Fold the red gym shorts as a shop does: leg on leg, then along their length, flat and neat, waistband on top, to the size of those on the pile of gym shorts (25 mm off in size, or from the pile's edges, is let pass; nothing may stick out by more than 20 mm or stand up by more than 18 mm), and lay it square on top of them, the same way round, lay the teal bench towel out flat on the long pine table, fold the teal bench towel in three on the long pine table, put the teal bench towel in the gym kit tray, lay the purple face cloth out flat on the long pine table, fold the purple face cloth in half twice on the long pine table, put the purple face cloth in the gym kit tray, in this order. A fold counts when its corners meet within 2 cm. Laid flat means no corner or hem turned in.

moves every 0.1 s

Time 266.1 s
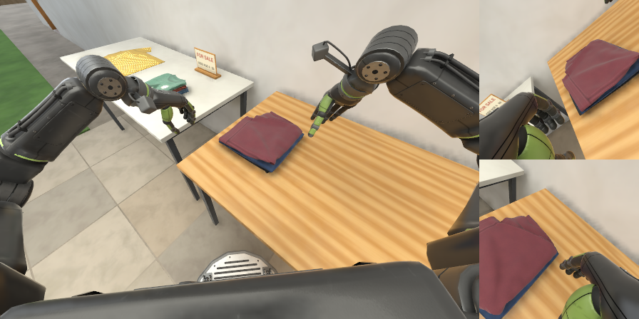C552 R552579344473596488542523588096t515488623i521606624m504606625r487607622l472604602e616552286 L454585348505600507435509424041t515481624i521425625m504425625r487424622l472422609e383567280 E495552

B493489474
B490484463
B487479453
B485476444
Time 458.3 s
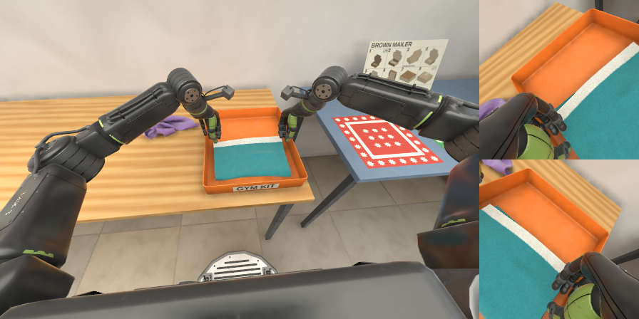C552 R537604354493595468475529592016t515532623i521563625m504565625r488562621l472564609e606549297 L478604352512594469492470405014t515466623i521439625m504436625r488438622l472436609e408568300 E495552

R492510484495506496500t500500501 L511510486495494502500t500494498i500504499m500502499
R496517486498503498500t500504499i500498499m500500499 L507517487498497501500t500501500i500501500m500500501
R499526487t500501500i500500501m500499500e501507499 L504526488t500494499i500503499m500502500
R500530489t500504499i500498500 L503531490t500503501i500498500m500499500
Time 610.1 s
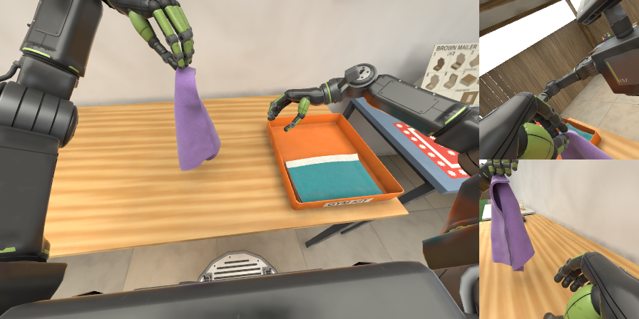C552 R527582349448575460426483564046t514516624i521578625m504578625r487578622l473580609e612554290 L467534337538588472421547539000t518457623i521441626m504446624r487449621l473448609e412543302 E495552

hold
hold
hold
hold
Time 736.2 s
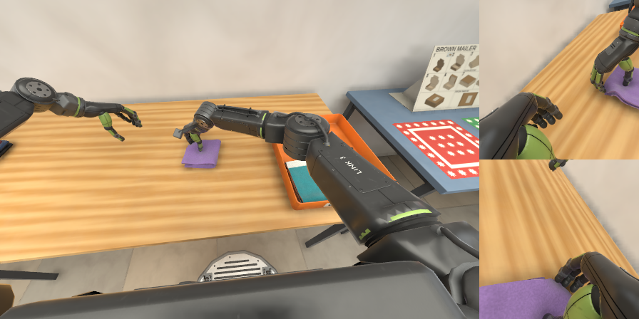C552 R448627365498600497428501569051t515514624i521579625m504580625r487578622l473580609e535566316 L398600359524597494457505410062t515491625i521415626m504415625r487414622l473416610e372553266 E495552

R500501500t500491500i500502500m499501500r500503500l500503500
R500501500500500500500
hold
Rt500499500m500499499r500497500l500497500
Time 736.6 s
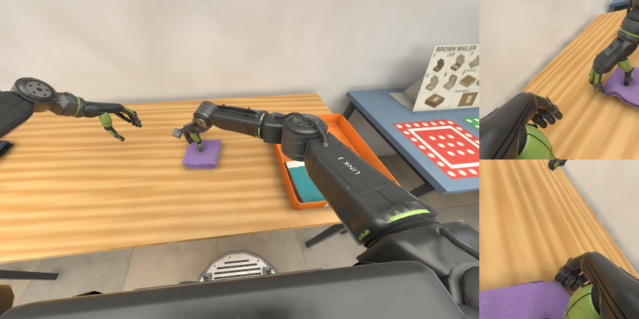C552 R448627366498600497428501569056t515509624i521580625m504580626r487580622l472582609e534566316 L398600359524597494457505410062t515491625i521415626m504415625r487414622l473416610e372553266 E495552

R501500498t500508500i500497500m500498499r500495500l500495500
R502498498502500502500t500513500i500495500m500497500
R502495498503500503500t501513500m500498500
R502492499504500503500i500496500m500497500r500497500l500497500
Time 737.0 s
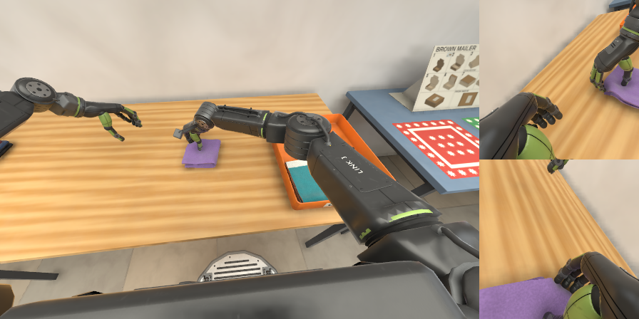C552 R448626366496600499428498569043t515519624i521576625m504577625r487575622l472577609e536566316 L398600359524597494457505410062t515491625i521415626m504415625r487414622l473416610e372553266 E495552

R501489499503500503500i500497500m500497500r500496500l500496500
R501484499502500503500t500502500m500496500r500495500l500495500
R501485498502500502500i500498500r500495500l500495500
Rt499492500i500506500m500505500r500509500l500509500
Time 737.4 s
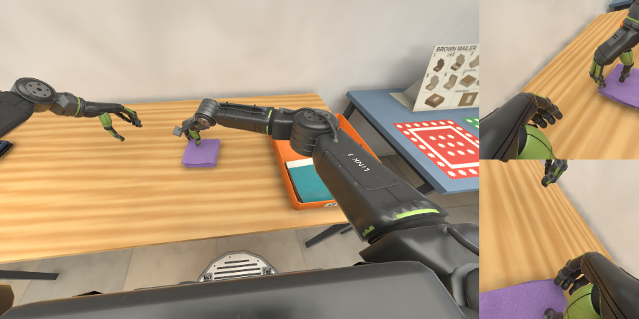C552 R448621366493600503428493569036t516522624i521573625m504573625r487569622l472571609e539563317 L398600359524597494457505410062t515491625i521415626m504415625r487414622l473416610e372553266 E495552

R501497499r500510500
hold
hold
R505490498r500501500
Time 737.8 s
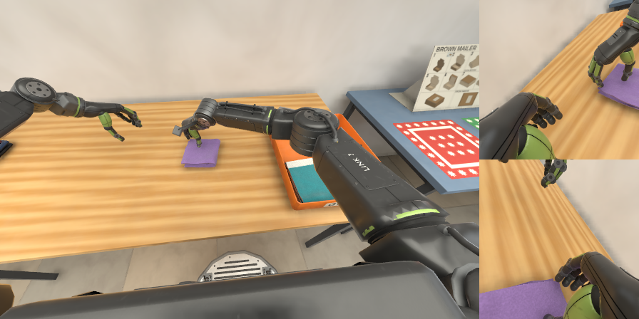C552 R448621366493600502428493569050t515515624i521579625m504580625r487580622l472582609e539563317 L398600359524597494457505410062t515491625i521415626m504415625r487414622l473416610e372553266 E495552

R509482496
R512479496500499501500
R514482496499497501500
R515485496499493501500
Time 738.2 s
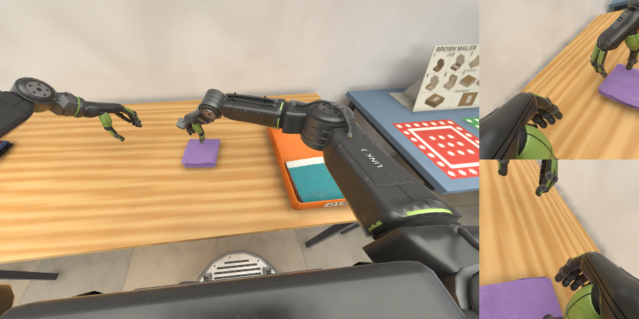C552 R453613364492600502426493567050t515514624i521579625m504580625r487580622l472582609e546560318 L398600359524597494457505410062t515491625i521415626m504415625r487414622l473416610e372553266 E495552

R516489495500490501500
R518491495500489502500e520498501
R519492494499488502500m500499500r500499500l500499500
R520492495499488502500
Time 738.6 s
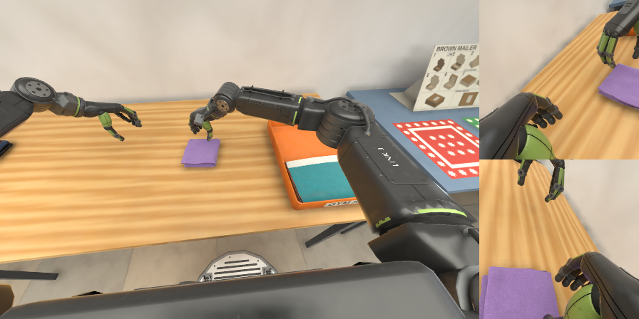C552 R460609363489599500416491553050t515514624i521579625m504579625r487580622l472582609e555559318 L398599359524597494457505410062t515491625i521415626m504415625r487414622l473416610e372553266 E495552

R519493495499488502500
R520495495499488502500
R519496494499489502500t500501500i500499500
R519496495500489501500
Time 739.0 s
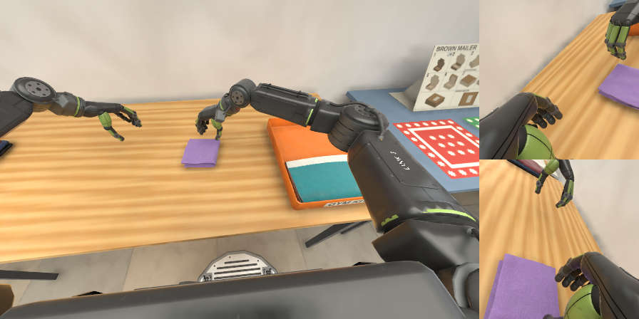C552 R467607361487599497408489539050t515514624i521579625m504579625r487579622l472581609e563561317 L398599359524597494457505410062t515491625i521415626m504415625r487414622l473416610e372553266 E495552

R517497495500490501500
R516498496499492501500
R513499496499493501500
R508499498500496501500
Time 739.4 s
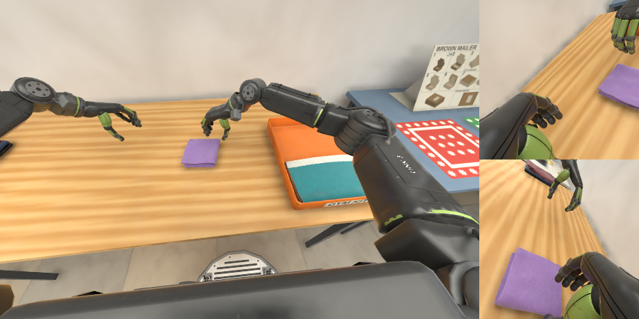C552 R473607359486599495405488527049t515515624i521578625m504579625r487579622l472581609e568564316 L398599359524597494457505410062t515491625i521415626m504415625r487414622l473416610e372553266 E495552

hold
R502499499
hold
hold
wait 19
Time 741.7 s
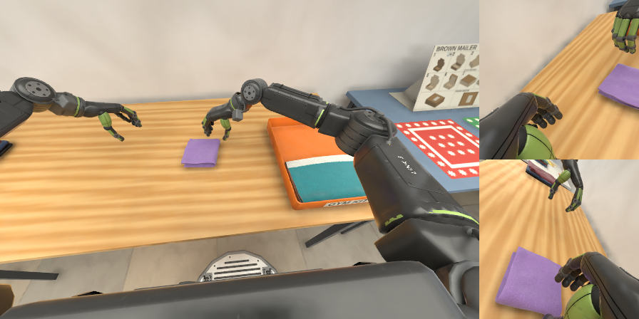C552 R474607360486599495405488527049t515515624i521578625m504579625r487579622l472581609e568564316 L398599359524597494457505410062t515491625i521415626m504415625r487414622l473416610e372553266 E495552

R499503498500497501500t500501500r500499500l500499500
R497509497500494501500
R496513497500493501500t500505500i500497500m500499500l500499500
R495514497500492502500t500500501i501500500m501500500r500498500l500498500e490508500
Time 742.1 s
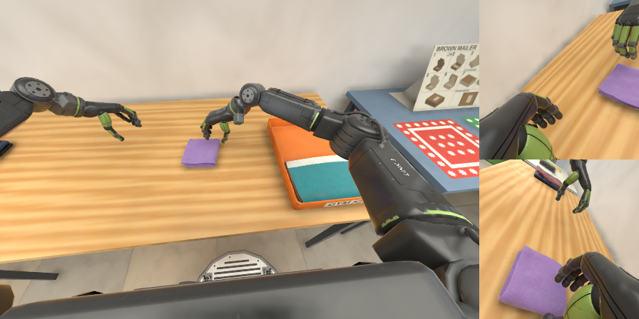C552 R472611359485599494403486519046t515517624i521577625m504578625r487579622l472580609e566567316 L398599359524597494457505410062t515491625i521415626m504415625r487414622l473416610e372553266 E495552

R495515496501491502500t500504500i500498500m500499500e489510500
R495515496501491502500t500499500i501500500m500500501
R495513496500492502500t500505499i500497500m500499500
R497511497500494501500t500499500i500499500m500498500
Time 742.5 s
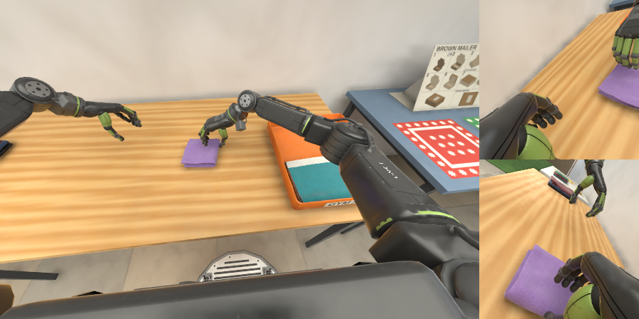C552 R469618357483598492402484507043t515519624i521576625m504578626r487577622l472579609e562572316 L398599359524597494457505410062t515491625i521415626m504415625r487414622l473416610e372553266 E495552

R498506498
R500501499500499500500i500501500
hold
hold
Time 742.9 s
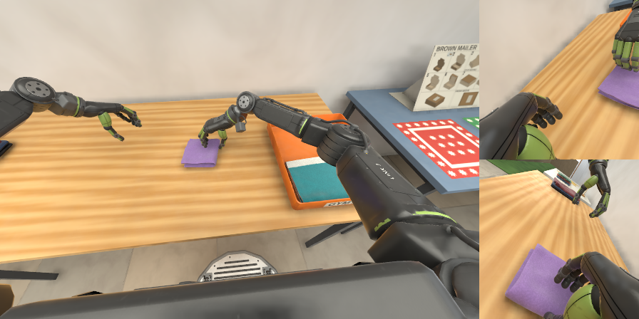C552 R469619357483598492401484505044t515518624i521576625m504576625r487577622l472579609e560573316 L398599359524597494457505410062t515491625i521415626m504415625r487414622l473416610e372553266 E495552

R500502499
R500506499
R500508499
R499508499
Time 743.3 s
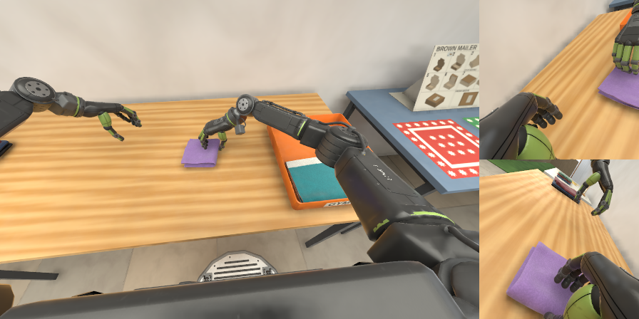C552 R469622357483598492401484505044t515518624i521576625m504576625r487577622l472579609e560574315 L398599359524597494457505410062t515491625i521415626m504415625r487414622l473416610e372553266 E495552

R499509499
R500509499500500499500
R501508499
R501506499
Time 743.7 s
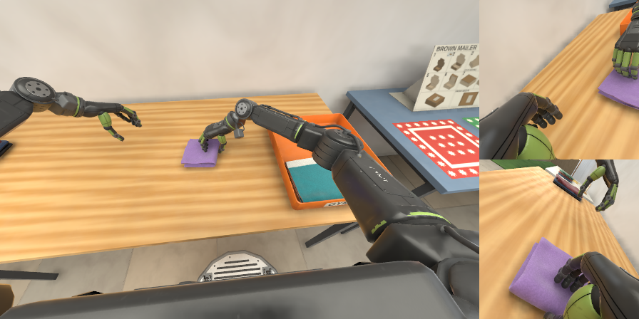C552 R468626357484598491401485505044t515518624i521576625m504576625r487577622l472579609e558576315 L398599359524597494457505410062t515491625i521415626m504415625r487414622l473416610e372553266 E495552

R501505499
R501504499
R501504499
R501504499
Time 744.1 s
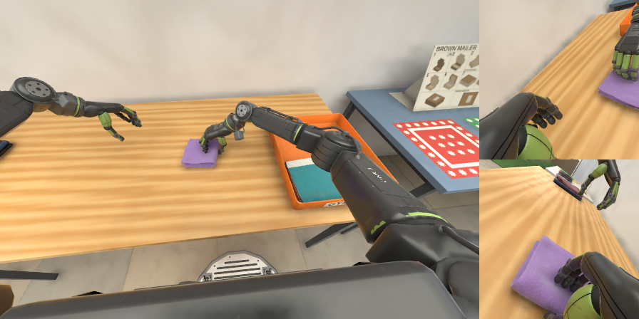C552 R468627357484598492401484505044t515518624i521576625m504576625r487577622l472579609e558577315 L398599359524597494457505410062t515491625i521415626m504415625r487414622l473416610e372553266 E495552

hold
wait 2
R501502499500500500500t500503500i500499500r500494500l500494500
Rt501508499i500496500m500498500
R500501499500500501500t500503500i500499500m500499500
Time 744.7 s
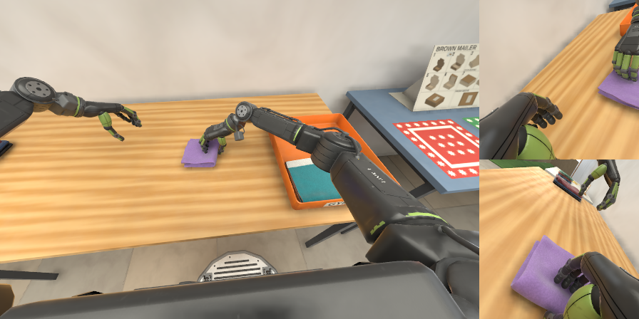C552 R468627358483598492402483505040t515520624i521575625m504575625r487574622l472574609e557578314 L398599359524597494457505410062t515491625i521415626m504415625r487414622l473416610e372553266 E495552

Rt500508499i500495500m500497500r500496500l500497500
R501501499t500501500i500499500m500500501
R500501499500500501500t500509498i500495499m500498500r500497500
Rt501515496i499491498m500496499r500497500l500498500
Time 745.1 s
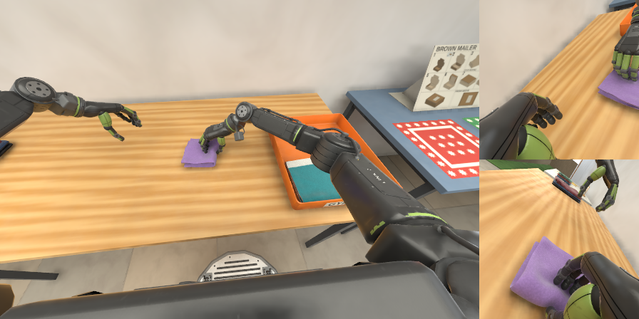C552 R467627358481598492402481505032t515525624i521572625m504573625r487571622l472572609e558578314 L398599359524597494457505410062t515491625i521415626m504415625r487414622l473416610e372553266 E495552

R501501499500500501500t501517496i499489498m500495499r500497500
R501501499t501513497r500497500l500498500
R501501499500500501500t501509498i500492499m500496500r500496500l500497500
R500501499t501508498i500492499m500496500r500496500l500496500
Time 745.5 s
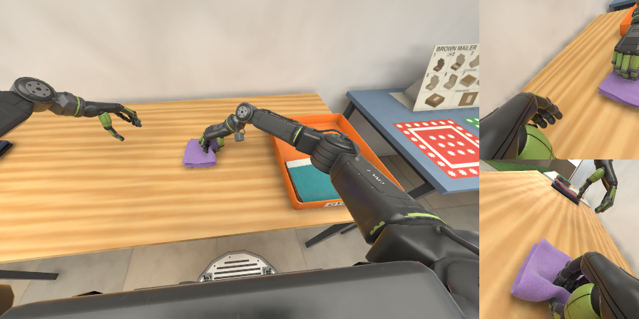C552 R467627358479598493402479504015t516537621i521566624m504569624r487568622l472569609e558579314 L398599359524597494457505410062t515491625i521415626m504415625r487414622l473416610e372553266 E495552

R501501499500500501500t501508498i500491499m500496500r500496500
R501501498t501509497i500491498m500495499r500496499l501497500
R501502499t500510497i500491498r500496499l501497500
R500502499499500501500t500511496i500491497m500495499r500496499
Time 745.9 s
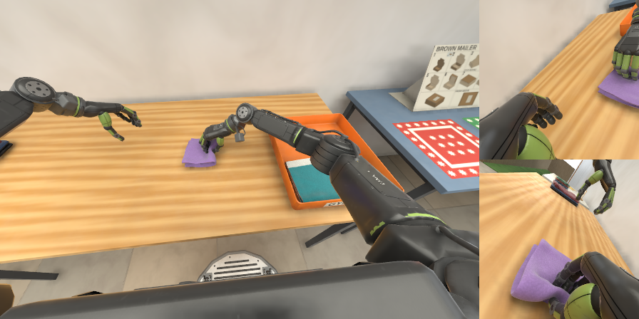C552 R466627358478597493403478504013t517537622i521564625m504566624r487565622l473565609e557580314 L398599359524597494457505410062t515491625i521415626m504415625r487414622l473416610e372553266 E495552

Rl500498500
R500501499500500501500r500497500
hold
R500501499500500501500
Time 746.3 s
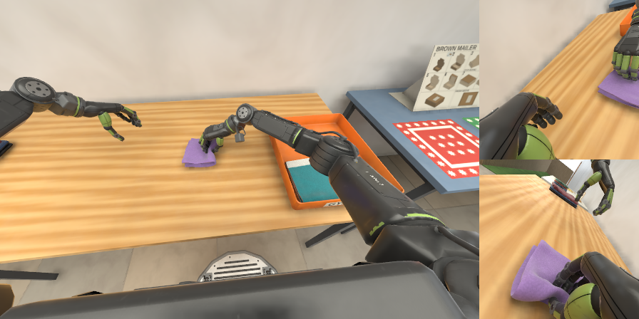C552 R465627358476597492403476504011t517538622i521563624m504564624r487562622l473563609e557580313 L398599359524597494457505410062t515491625i521415626m504415625r487414622l473416610e372553266 E495552

Rt500511496i499491498
R500502499500501501500l500499500
R499501499500501502500
Rt500512496m500497500r500498500
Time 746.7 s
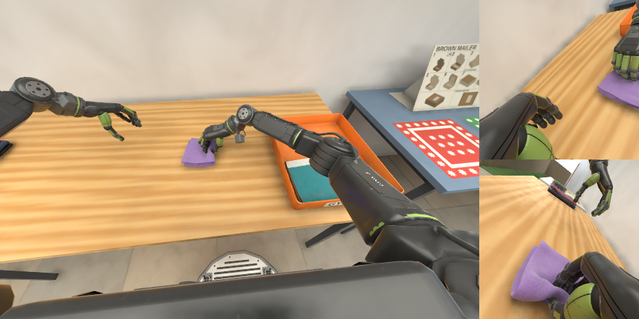C552 R465627358474596493404474505011t517538622i520563625m504564624r487561622l473563609e557581313 L398599359524597494457505410062t515491625i521415626m504415625r487414622l473416610e372553266 E495552

R500502498500500501500m500496500l500499500
Ri500491497
R501501499500500501500t500513496i500490497l500499500
Rr500499500
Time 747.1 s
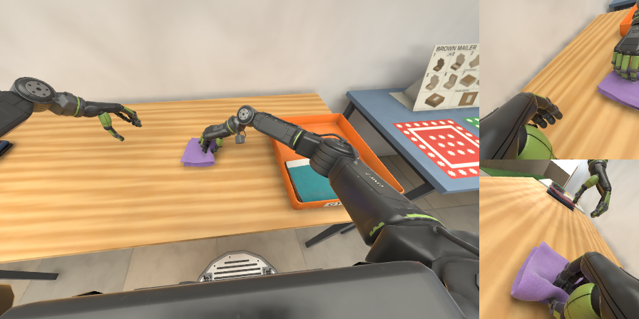C552 R465627358472596493404473505011t517538622i521563625m504563625r487560622l472562609e558582313 L398599359524597494457505410062t515491625i521415626m504415625r487414622l473416610e372553266 E495552

Rm500496499l500499500
Rt500513495r500498500
Ri500489497
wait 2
R500497498499500499500t500514495l500499500
R499492498499500498500m501496499e497490504
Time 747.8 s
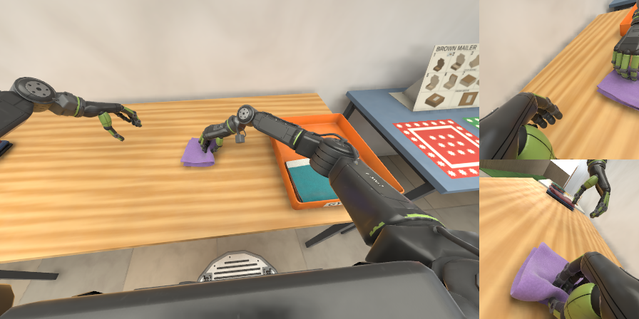C552 R464626358473596493404473505010t517538623i521563625m504563625r487559622l472560609e558582313 L398599359524597494457505410062t515491625i521415626m504415625r487414622l473416610e372553266 E495552

R498488499500499497500
R498484499500500497500m500495499
R498483498500500496500r500498500
R497481499500500495500m500495498
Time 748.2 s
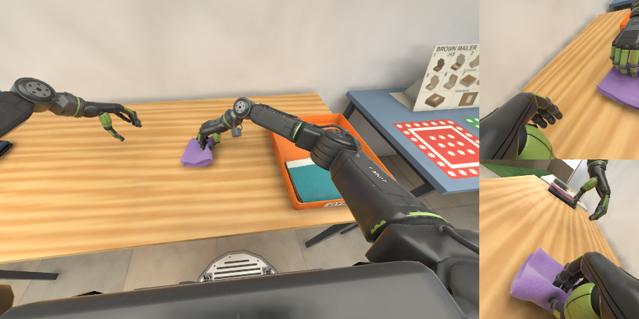C552 R463621357478597493402479505010t517538623i521563625m504562625r487559622l472560609e557576315 L398600359524597494457505410062t515491625i521415626m504415625r487414622l473416610e372553266 E495552

R496480499499500495500i499489497
R496480500499500494500t500515495
R495479500500500494500
R494479499500500494500i500489496m500495498l500499500
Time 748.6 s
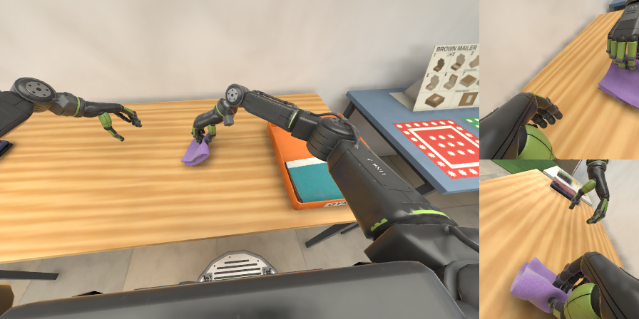C552 R461613358487599492401487505010t517538623i520562625m504562625r487558622l472560609e553569317 L398600359524597494457505410062t515491625i521415626m504415625r487414622l473416610e372553266 E495552

R495479499500500494500t500516494i500488496r500498499
R495478499500500494500
R495478499500500494500
R495478499500500494500
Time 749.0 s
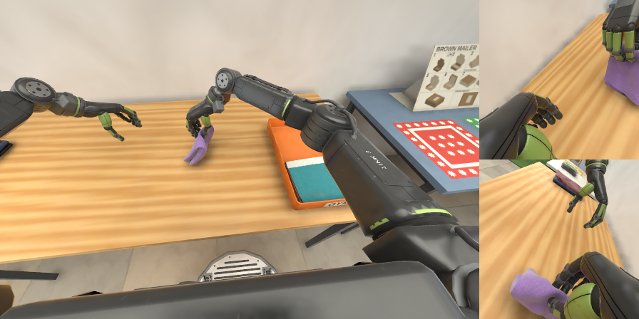C552 R459604358496600492400497505010t517537623i521562625m504562625r487557622l472559609e547561318 L398600359524597494457505410062t515491625i521415626m504415625r487414622l473416610e372553266 E495552

R496479499500500494500
R498480499500500494500e485480499
R501481499499500495500
R502481499500500496500
